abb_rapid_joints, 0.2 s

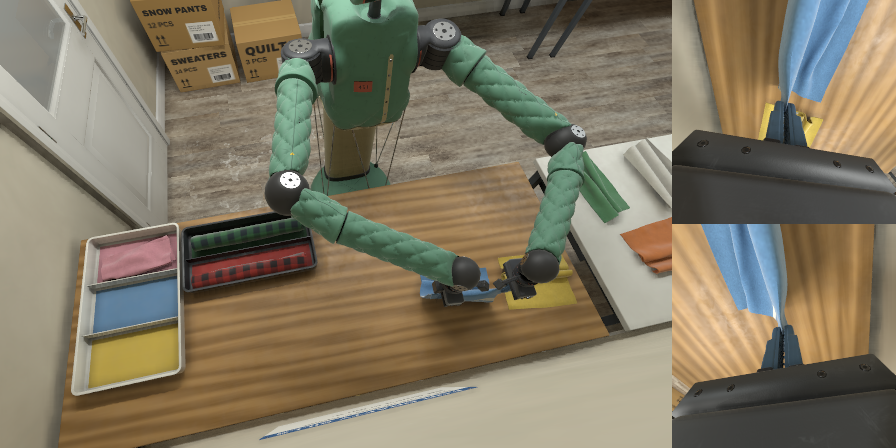R joints 98 17 -105 79 -81 79 -23, 888 44 193, 1 0 -100, 99 -11 1, 4. L joints 79 39 -75 83 80 -96 -54, 911 250 194, 1 0 -100, -99 11 -1, 4. Torso joints 687. Base. Camera 1083 -339 1272, -42 9 -90, 21 98 1
T_ROB_R: MoveAbsJ [97.9,16.8,-105.1,78.7,-80.9,78.6,-23.4], vmax, fine, tool0;
T_ROB_R: g_MoveTo 4.0;
T_ROB_L: MoveAbsJ [79.0,39.2,-75.3,83.5,79.7,-95.9,-53.9], vmax, fine, tool0;
T_ROB_L: g_MoveTo 3.8;
Set_torso [686.9];
Set_base [0.0,0.0,0.0];

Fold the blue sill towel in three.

T_ROB_R: MoveAbsJ [99.8,17.2,-104.0,78.9,-79.6,80.7,-24.7], vmax, fine, tool0;
T_ROB_R: g_MoveTo 4.3;
T_ROB_L: MoveAbsJ [81.0,39.5,-74.6,84.3,81.1,-98.2,-51.8], vmax, fine, tool0;
T_ROB_L: g_MoveTo 4.2;
Set_torso [688.2];
